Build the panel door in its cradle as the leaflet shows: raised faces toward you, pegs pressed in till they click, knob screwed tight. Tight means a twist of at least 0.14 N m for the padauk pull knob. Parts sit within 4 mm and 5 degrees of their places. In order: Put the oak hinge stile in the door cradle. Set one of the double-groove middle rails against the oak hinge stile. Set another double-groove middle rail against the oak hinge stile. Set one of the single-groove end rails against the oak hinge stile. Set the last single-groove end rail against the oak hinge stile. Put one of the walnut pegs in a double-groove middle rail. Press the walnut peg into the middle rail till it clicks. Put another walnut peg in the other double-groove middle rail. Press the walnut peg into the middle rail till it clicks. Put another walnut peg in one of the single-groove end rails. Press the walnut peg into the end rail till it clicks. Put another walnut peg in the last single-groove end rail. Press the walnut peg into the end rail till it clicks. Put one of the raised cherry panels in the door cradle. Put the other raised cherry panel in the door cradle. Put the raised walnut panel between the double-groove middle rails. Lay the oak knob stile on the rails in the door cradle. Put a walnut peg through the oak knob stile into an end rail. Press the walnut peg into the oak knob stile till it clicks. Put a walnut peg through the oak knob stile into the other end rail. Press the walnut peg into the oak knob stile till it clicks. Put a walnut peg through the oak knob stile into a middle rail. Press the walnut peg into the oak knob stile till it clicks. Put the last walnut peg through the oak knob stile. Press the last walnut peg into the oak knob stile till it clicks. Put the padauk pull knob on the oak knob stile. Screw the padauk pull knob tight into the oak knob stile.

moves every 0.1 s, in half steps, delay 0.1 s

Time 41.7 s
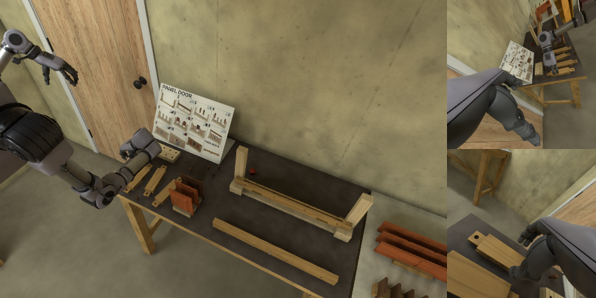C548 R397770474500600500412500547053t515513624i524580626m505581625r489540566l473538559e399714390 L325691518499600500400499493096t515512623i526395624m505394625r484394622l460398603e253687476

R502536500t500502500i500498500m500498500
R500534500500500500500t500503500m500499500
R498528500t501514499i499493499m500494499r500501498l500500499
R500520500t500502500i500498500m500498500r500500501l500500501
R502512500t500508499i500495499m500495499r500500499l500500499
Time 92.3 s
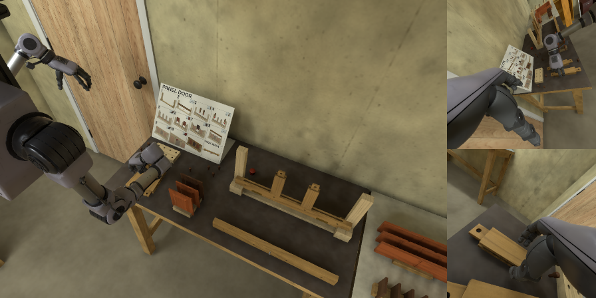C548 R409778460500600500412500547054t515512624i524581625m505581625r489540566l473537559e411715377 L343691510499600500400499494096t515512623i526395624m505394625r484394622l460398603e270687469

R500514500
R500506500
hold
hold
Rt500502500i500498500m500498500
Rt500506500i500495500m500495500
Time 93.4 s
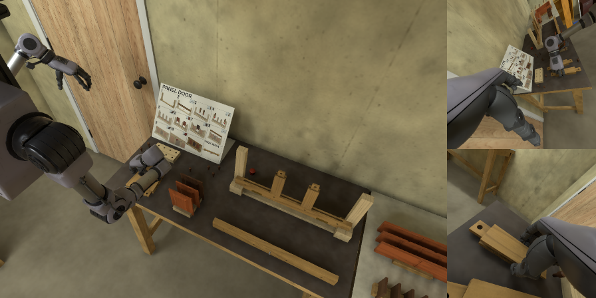C548 R408780460500600500412500547039t515518625i523572626m505573626r489540566l473537559e411715377 L343691510499600500400499494096t515512623i526395624m505394625r484394622l460398603e270687469

Rt503535489i499486496m500487494r500500497
Rt504538487i499482495m500484493l500500497
Rt504537487i498480495m500482493r500500497
Rm500481494r500500497l500500498
Rl500500498
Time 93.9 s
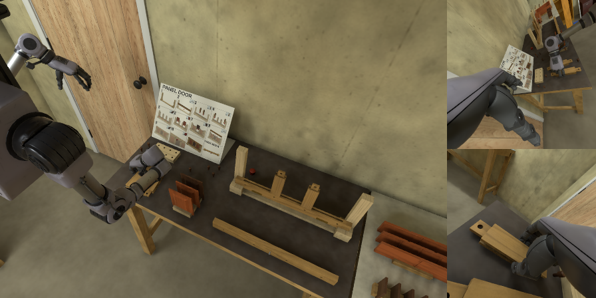C548 R408780460500600500412500547037t514521624i523573625m505573625r489540561l473537556e411715377 L343691510499600500400499494096t515512623i526395624m505394625r484394622l460398603e270687469

Rr500500497l500500498
R500498500
R500492500m500481493r500501497l500501498
R500484500
R502472500502500500500
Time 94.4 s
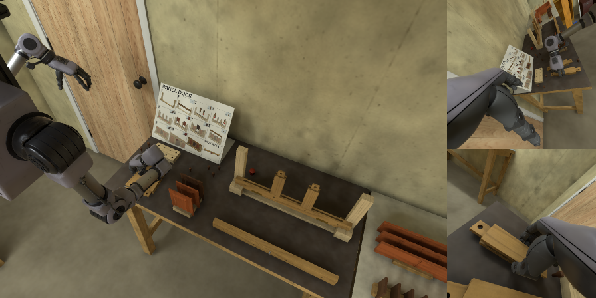C548 R408779460500600500412500547037t514521624i523573625m505573625r488541558l473538554e411715377 L343691510499600500400499494096t515512623i526395624m505394625r484394622l460398603e270687469

R508460500504500498500r500501499l500501498
R520452499510500497500
R532448498518502495500
R548452497527502492500r500501499l500501499
R562456496535504488500
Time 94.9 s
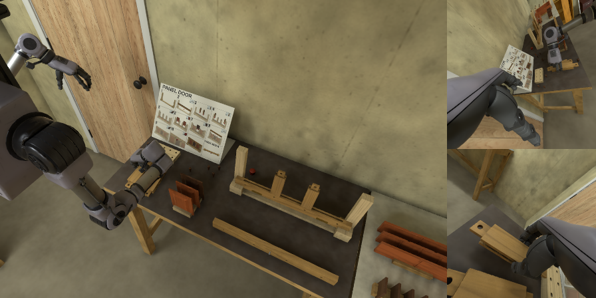C548 R414767460504599511412498548037t514521624i523573625m505573625r488542556l472539551e413715372 L343691510499600500400499494096t515512623i526395624m505394625r484394622l460398603e270687469

R568458496539504486500
R570458496541504484500
R570462498539506484500
R570462498539506486500
R570460498537504488500
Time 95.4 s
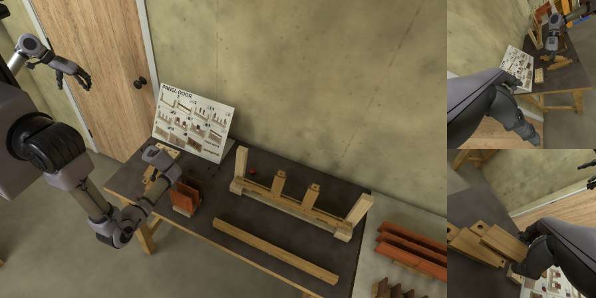C548 R433755460518588545414492550037t514521624i523573625m505573625r488543556l472540551e423713356 L343691510499600500400499494096t515512623i526395624m505394625r484394622l460398603e270687469

R572460496535504486500
R572462496533504488500
R572462498533504488500
R574462498531504488500
R568464498529504490500
